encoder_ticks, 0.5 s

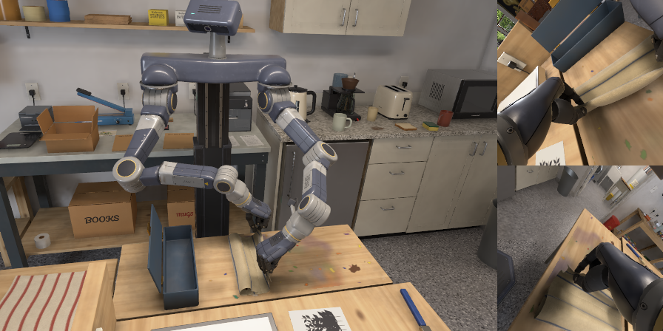R joints 18 54 -88 88 69 -56 -25, 390 96 60, 0 0 -100, 1 100 0, 0, tips 16 39 123, 18 53 125, 7 45 63, -10 43 56, -22 42 51. L joints 20 63 -70 45 92 -73 -76, 583 83 55, 0 3 -100, 1 100 3, 0, tips 15 -41 124, 17 -55 125, 7 -45 63, -10 -43 56, -22 -42 51. Torso joints 663. Base. Camera 1335 -173 777, -87 21 -44, 21 98 5
2255,2665,1051,3047,2829,1411,1763,0,16,39,123,18,53,125,7,45,63,-10,43,56,-22,42,51,2272,2767,1255,2555,3092,1219,1181,0,15,-41,124,17,-55,125,7,-45,63,-10,-43,56,-22,-42,51,663,0,0,2048

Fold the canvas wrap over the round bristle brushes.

2419,2662,1034,3148,2891,1379,1688,0,16,47,121,19,44,121,7,45,63,-10,43,55,-21,41,51,2171,2827,1214,2563,3026,1218,1333,0,16,-51,121,18,-46,121,7,-44,63,-11,-42,56,-21,-42,50,663,0,0,2048
